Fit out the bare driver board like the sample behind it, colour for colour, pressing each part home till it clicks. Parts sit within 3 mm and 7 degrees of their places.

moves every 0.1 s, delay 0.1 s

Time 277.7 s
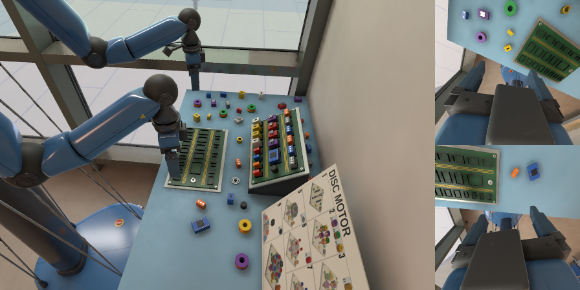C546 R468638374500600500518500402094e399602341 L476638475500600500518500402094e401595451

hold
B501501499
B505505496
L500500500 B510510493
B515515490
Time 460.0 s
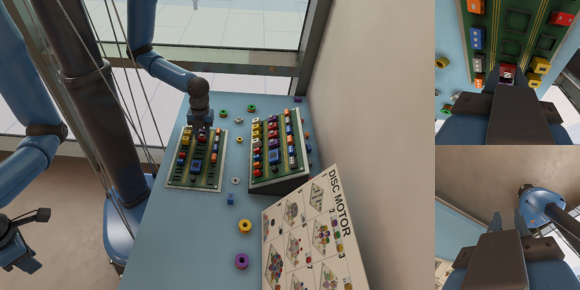C546 R386661312500600500429500570030e378623389 L483681441501600500401501512033e424614495

L499506501
L499505501
L499506501
L499507501
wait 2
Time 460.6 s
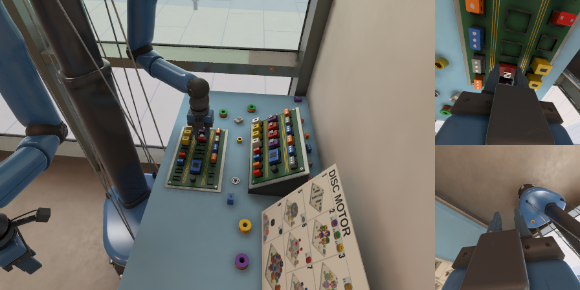C546 R386661312500600500429500570030e378623389 L483681441501600500401501512033e424614494

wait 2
L500506501
L500504501
L500503501
L500502501
L500500501
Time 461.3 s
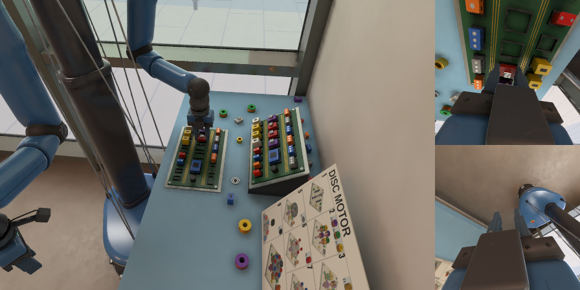C546 R386661312500600500429500570030e378623389 L483681441501600500401501512033e424614494

hold
L500499501
hold
hold
L500499501500500500515
L500499501500500500513
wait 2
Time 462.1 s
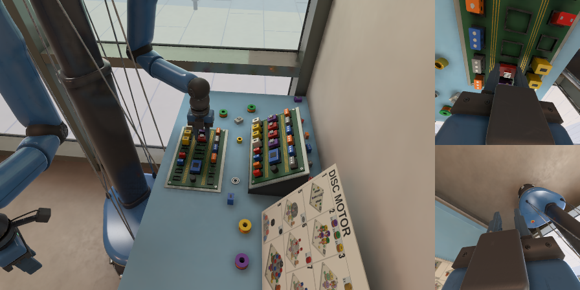C546 R386661312500600500429500570030e378623389 L483681441500600500401500512034e424614494

L500499501
hold
hold
hold
L500495500
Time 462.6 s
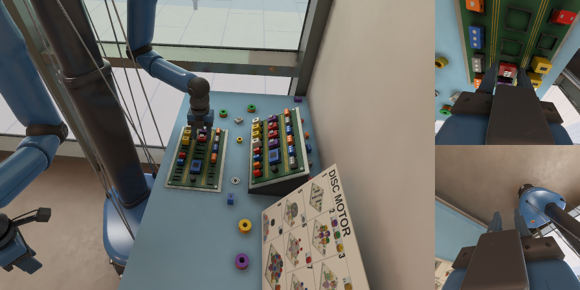C546 R386661312500600500429500570030e378623389 L483681442500600500401500512046e423614494

L500490501
L500484500
L501481498500499500500
L508479496500497500500
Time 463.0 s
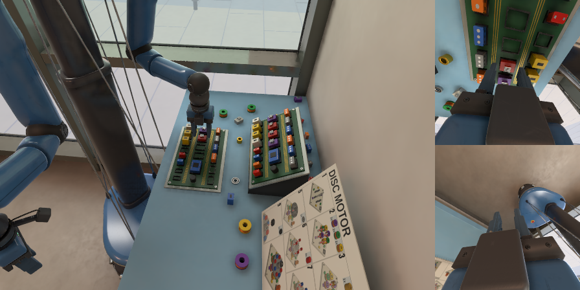C546 R386661312500600500429500570030e378623389 L483676442500600500401500511046e423614495

L517480494500496500500
L527485492500495500500
L535490490500493500500
L539494490500492500500
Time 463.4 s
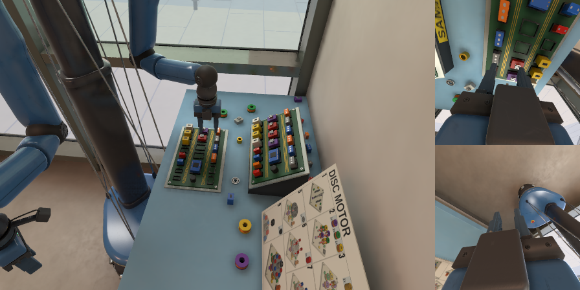C546 R386661312500600500429500570030e378623389 L492668439501600500400501505046e427617488

L540496493501492500500
L539496503501492500500
L536496513500491500500
L530496523500490500500
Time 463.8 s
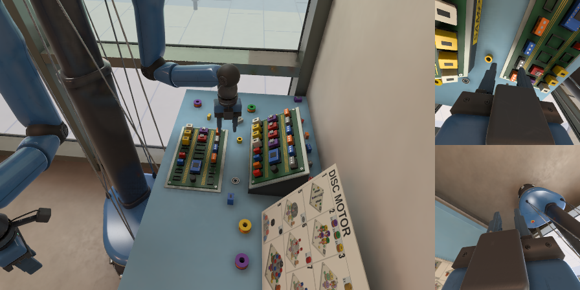C546 R386661312500600500429500570030e378623389 L510666438500600500400500492046e439622476

L525497530500490500500
L523497533500491499500
L522497535501490499500
L524497534501489500500
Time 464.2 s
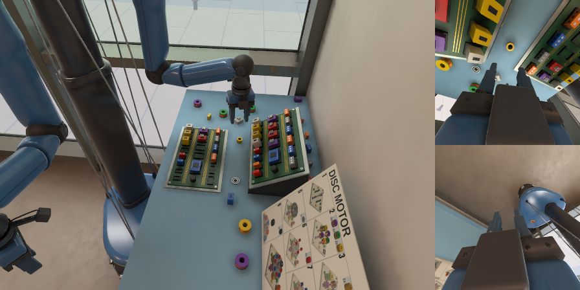C546 R386661312500600500429500570030e378623389 L521665451500600500403500477046e444623471

L526498531501490500500
L529498527501490500500
L531497524500489499500
L533498522500489499500
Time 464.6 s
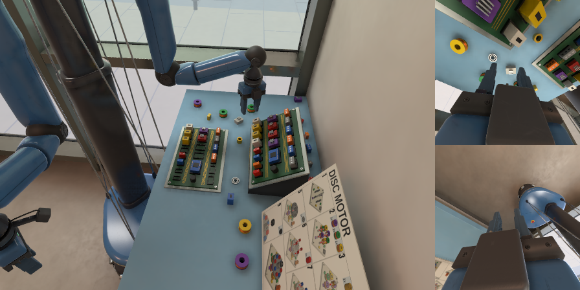C546 R386661312500600500429500570030e378623389 L533664464500600500408500462046e454623468

L535500520501490500500
L536500517501490500500
L536501512500490500500
L538502508500490500500
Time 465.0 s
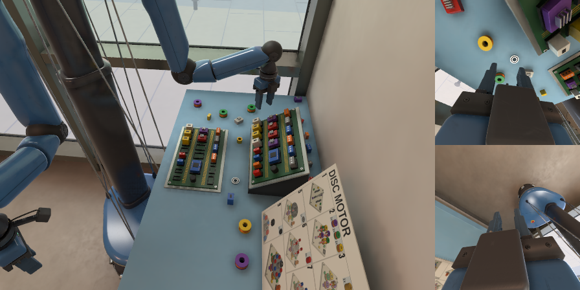C546 R386661312500600500429500570030e378623389 L548664472500600500415500447046e468622469

L539503504501490499500
L540504500501491499500
L539505496500491499500
L538506494500492499500
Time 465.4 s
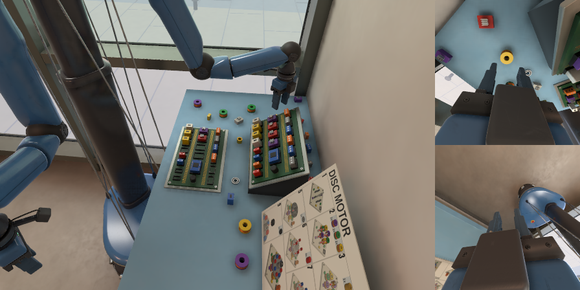C546 R386661312500600500429500570030e378623389 L566666474500600500424500436046e485617470

L536508494500493500500
L533510494500493500500
L528512495500494499500
L521515496500495499500
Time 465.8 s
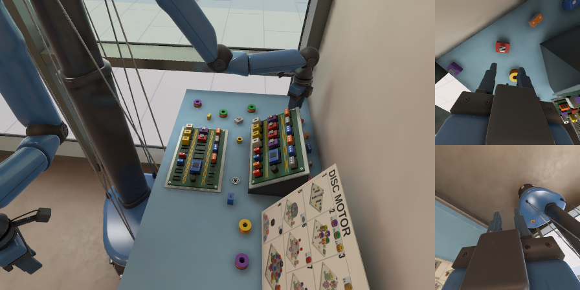C546 R386661312500600500429500570030e378623389 L581670471499600500431500427046e500610469

L515517498500496499500
L509518499
L504518499500498499500
L500516499
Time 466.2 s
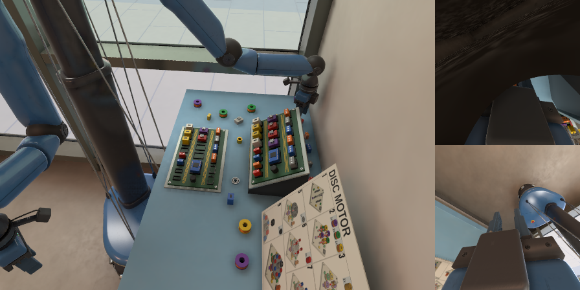C546 R386661312500600500429500570030e378623389 L587678470500600500435500424046e508604469

L500513500
L500510500
L500507501
hold
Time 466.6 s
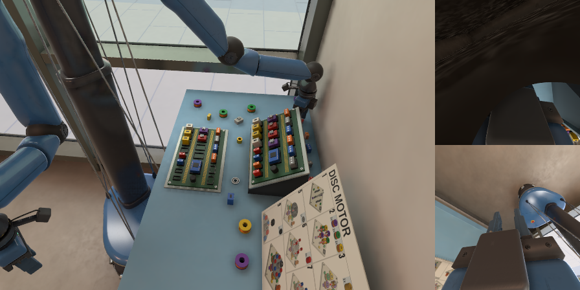C546 R386661312500600500429500570030e378623389 L587683470500600500436500423046e510603469

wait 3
L500500500500500500460
L500500500500500500460
L500500500500500500460
hold
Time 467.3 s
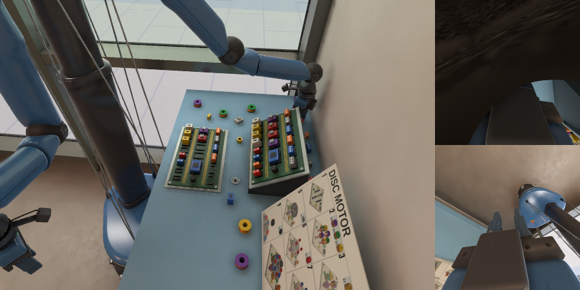C546 R386661312500600500429500570030e378623389 L587684470500600500436501423046e510603469

L500499500500500500461
L500499500
hold
hold
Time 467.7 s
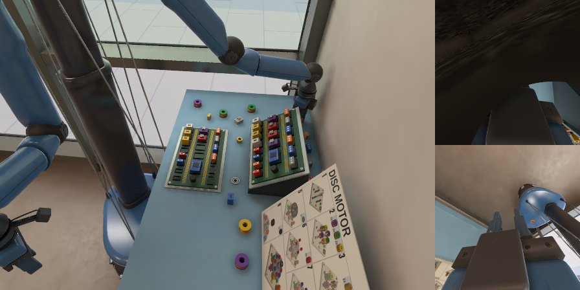C546 R386661312500600500429500570030e378623389 L587684470500600500436501423033e510603469

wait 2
L500496500
L500491499
L500486500500501500500
L499482501
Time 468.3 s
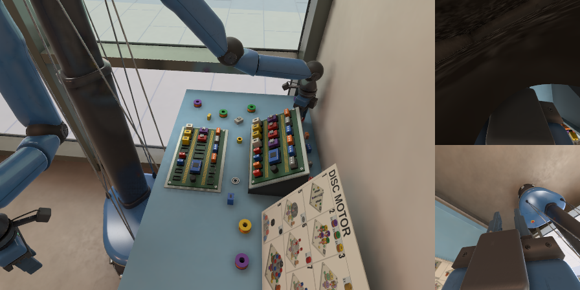C546 R386661312500600500429500570030e378623389 L587681470500600500436501423033e510603469

L495478501500503501500
L490476502500504501500
L480478504500505500500
L471481505500506500500
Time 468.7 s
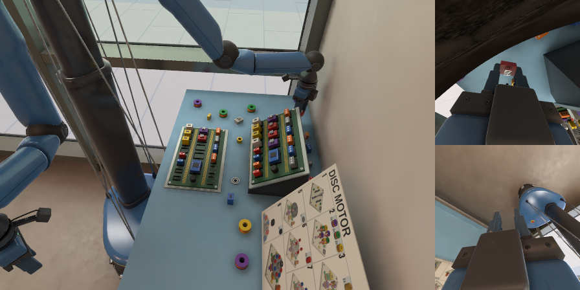C546 R386661312500600500429500570030e378623389 L584672471500600500432501427033e505606469

L464487506500507500500
L461491507500507501500
L461494506500508501500
L462495504500509501500
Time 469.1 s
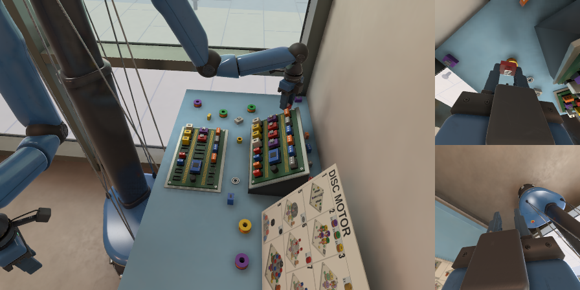C546 R386661312500600500429500570030e378623389 L568666474501600500425501434033e491615470

L462496501500509500500
L461497497500508500500
L461497492500509501500
L462498489500510501500
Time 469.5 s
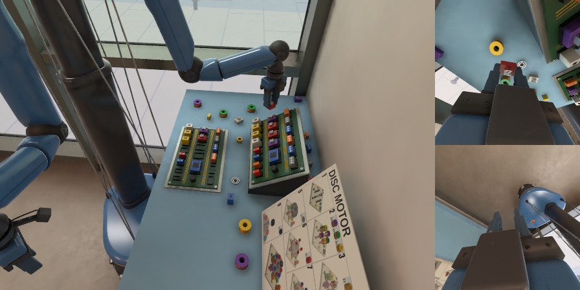C546 R386661312500600500429500570030e378623389 L552664473501600500417501445033e475620469

L463499486500509500500
L465500483500509500500
L467501480500510501500
L469501477499510501500
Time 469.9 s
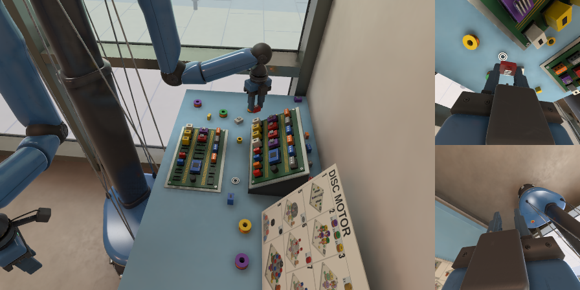C546 R386661312500600500429500570030e378623389 L536664466501600501409501458033e459623468

L472501474499510500500
L475502471499509500500
L477502468500509501500
L480503466500510501500
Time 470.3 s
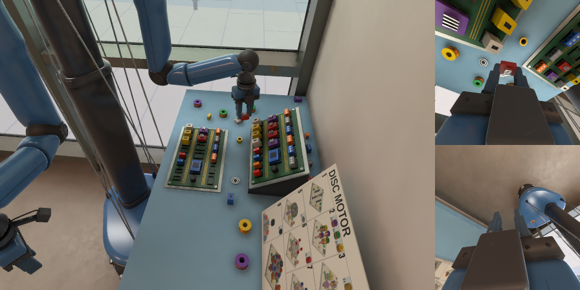C546 R386661312500600500429500570030e378623389 L524664454501600500404501471033e448623469

L482504467499510500500
L481504468499509500500
L480504468499508500500
L478504469499508500500
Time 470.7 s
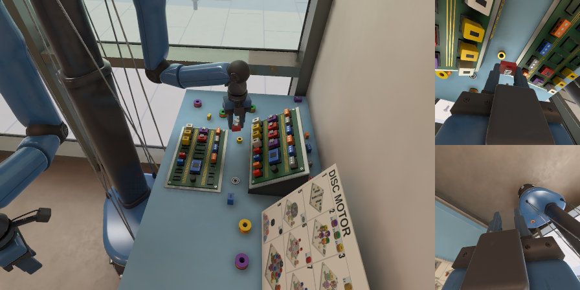C546 R386661312500600500429500570030e378623389 L515666439501600500401501486033e444623472

L473504475499509500500
L468503483499508501500
L465502492499507501500
L465502499499507500500
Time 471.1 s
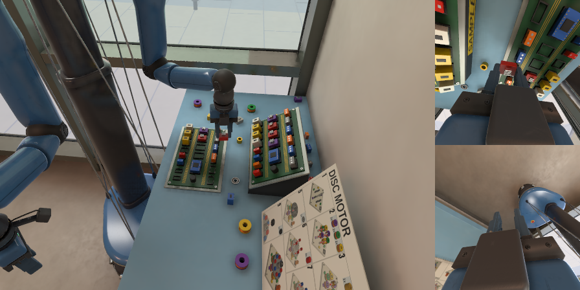C546 R386661312500600500429500570030e378623389 L502667430501600500400501498033e441622477

L468502502500506500500
L471504503500505500500
L474507504500504501500
L478510504499504501500
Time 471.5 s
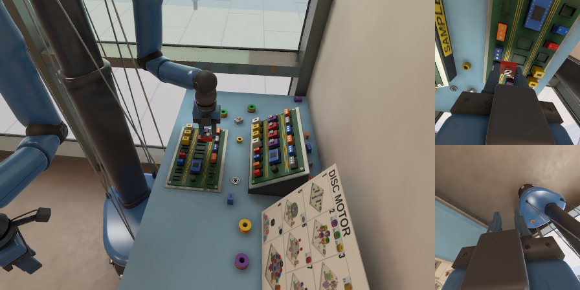C546 R386661312500600500429500570030e378623389 L488669431501600500400501507033e434619488

L484513502499503500500
L489514501500502500500
L495513501
L499512501
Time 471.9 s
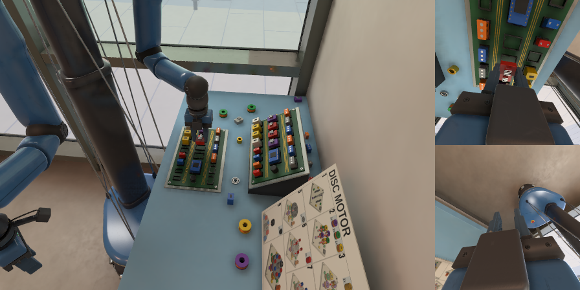C546 R386661312500600500429500570030e378623389 L482675432501600500401501511033e432617494

L500509500
L500507500
hold
hold
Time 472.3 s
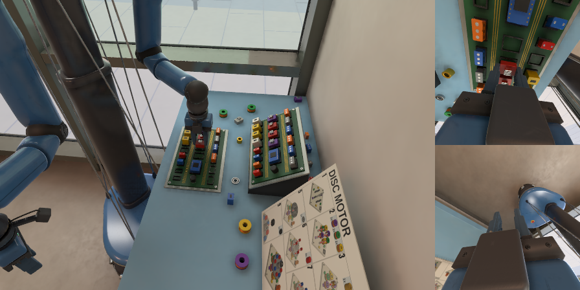C546 R386661312500600500429500570030e378623389 L482679432500600500401500511033e432617495

hold
L500501499
L500502498
L500502498
hold
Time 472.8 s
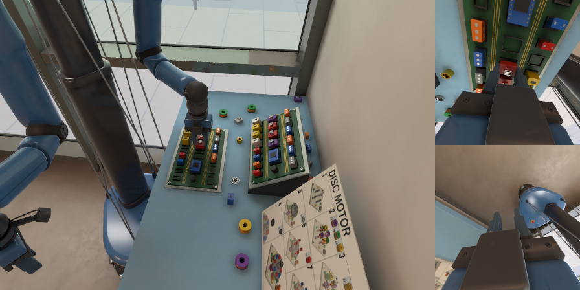C546 R386661312500600500429500570030e378623389 L482679432500600500401500511033e432617494

L500501499
L500502500
L500503499
L499503499
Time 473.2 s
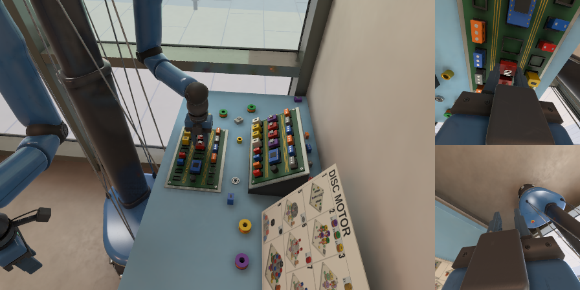C546 R386661312500600500429500570030e378623389 L482680431500600500401501511033e432617494

hold
hold
L499503499
L499504499
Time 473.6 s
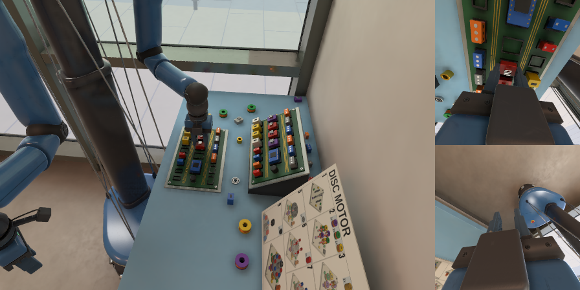C546 R386661312500600500429500570030e378623389 L482680431501600500401501511033e433617494

L499505499
L499506499
L499506499
L499506499
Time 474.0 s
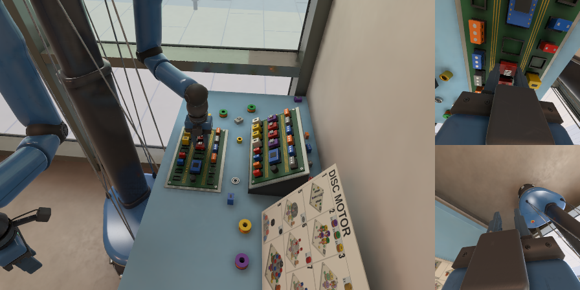C546 R386661312500600500429500570030e378623389 L482681431501600500401501511033e433617494

L499506499
L499507498
hold
hold
hold
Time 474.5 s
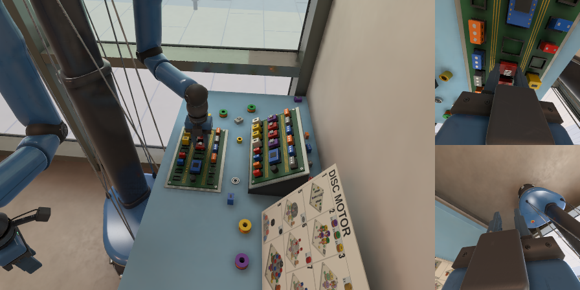C546 R386661312500600500429500570030e378623389 L482681431501600500401501511033e433617494

hold
L499506499
L499505498
L499504498
L499503498
L499501498
hold
L499500498
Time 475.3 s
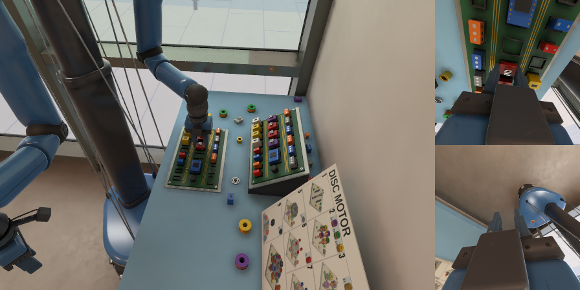C546 R386661312500600500429500570030e378623389 L482681431501600500401501511033e433617494

hold
hold
L499500498499501500514
L499500498499501500507
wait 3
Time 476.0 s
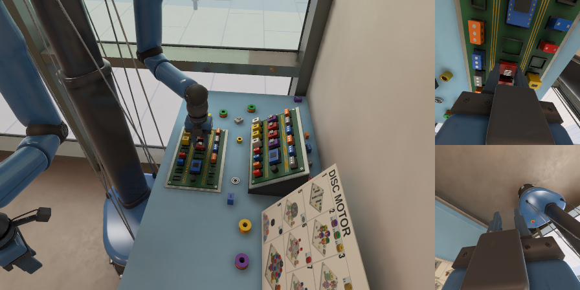C546 R386661312500600500429500570030e378623389 L482681431501600500401501512039e433617494

hold
hold
hold
hold
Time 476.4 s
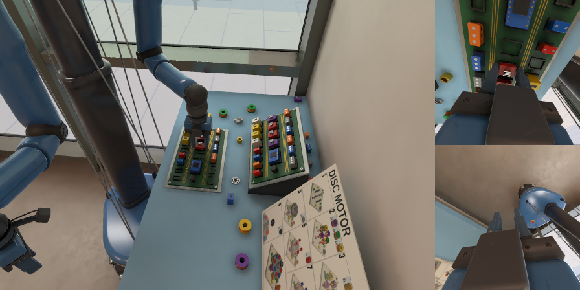C546 R386661312500600500429500570030e378623389 L482681431501600499401501512040e433617494

L500495501
L500490501
L501485500
L503481499500499500500
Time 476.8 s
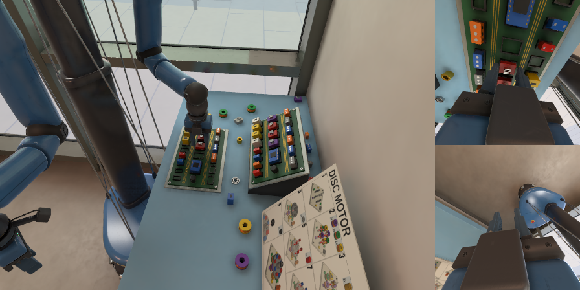C546 R386661312500600500429500570030e378623389 L482679431501600499401501512040e432617495

L508477499500497500500
L514476500500495500500
L524481500500493501500
L534487501501491500500
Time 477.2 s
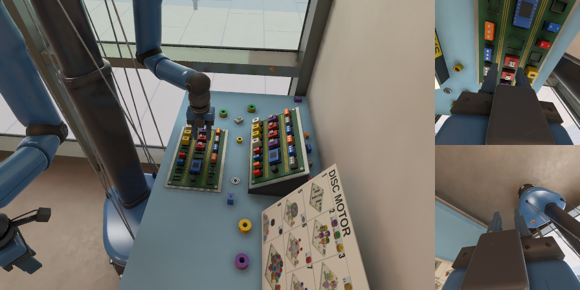C546 R386661312500600500429500570030e378623389 L485669431501600499400501508040e433618492

L539491503501489500500
L540494506500488500500
L538496511500487500500
L535497516501486500500
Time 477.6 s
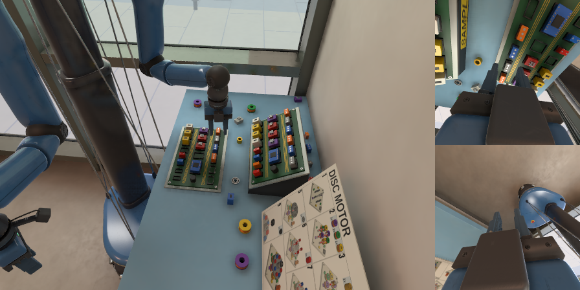C546 R386661312500600500429500570030e378623389 L501665432500600499400500492040e438621479

L531497523501486499500
L527497529500485499500
L523497532500485500500
L520498534501485500500
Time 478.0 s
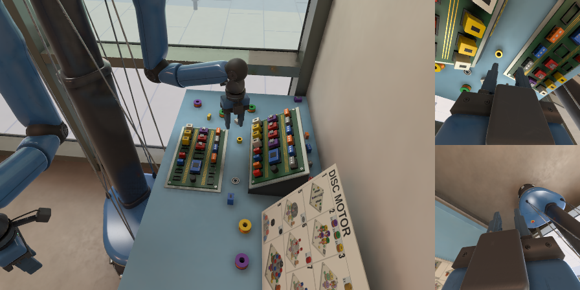C546 R386661312500600500429500570030e378623389 L516664442500600499405500470040e443622472

L520498535501484499500
L522498535501483499500
L524498533501483500500
L526496532501483500500
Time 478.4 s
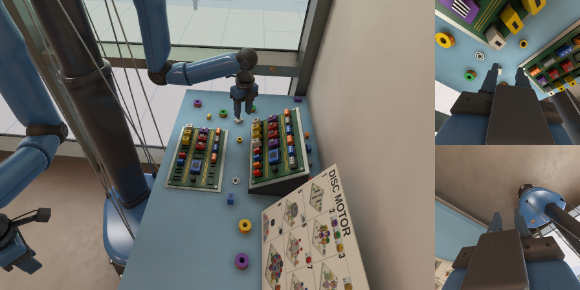C546 R386661312500600500429500570030e378623389 L525663457501600499415500448040e448623469

L528495531501483500500
L529495529501483500500
L530496527500483500500
L530497526500483499500
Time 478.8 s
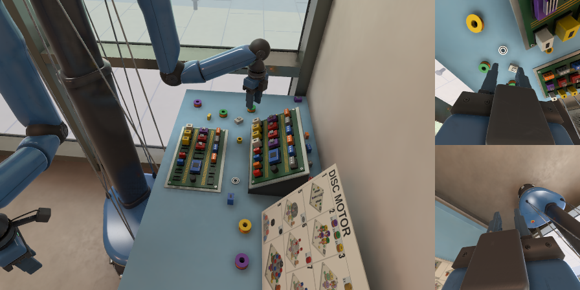C546 R386661312500600500429500570030e378623389 L537661471500600500431500428040e460623469

L530497526501483499500
L531497526501484500500
L531497526500484500500
L531496526500484500500
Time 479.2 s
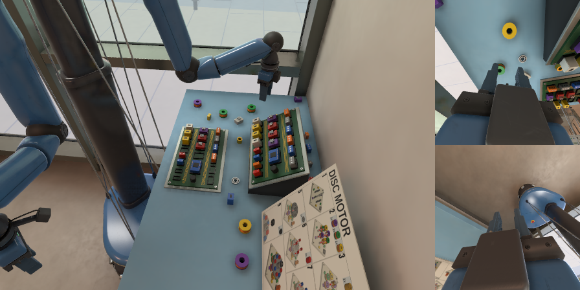C546 R386661312500600500429500570030e378623389 L550660483500600500452500412040e474621471

L531496525501485500500
L531497524501486500500
L531497523500487499500
L531497521500487499500
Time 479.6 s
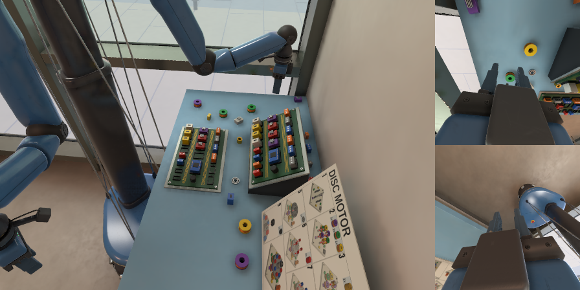C546 R386661312500600500429500570030e378623389 L564659494499600500473500404040e488616476

L529498518500489500500
L528498516500491500500
L526499513500492499500
L523499511501493499500
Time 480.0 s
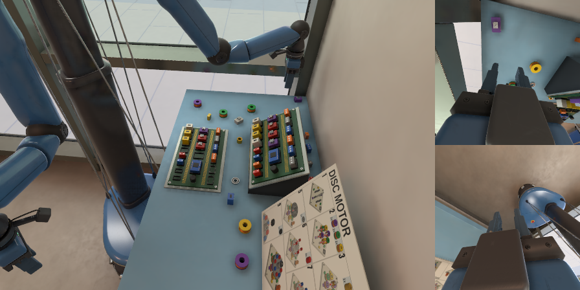C546 R386661312500600500429500570030e378623389 L577658502499600500490500400040e501608482

L520499509501494500500
L517499508500495500500
L514499508500496499500
L513499507500497499500
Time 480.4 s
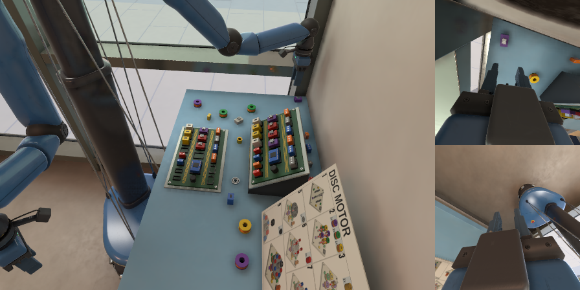C546 R386661312500600500429500570030e378623389 L586658507499600500500500400040e510601485

L510500505500497500500
L506500504
L503500502
hold
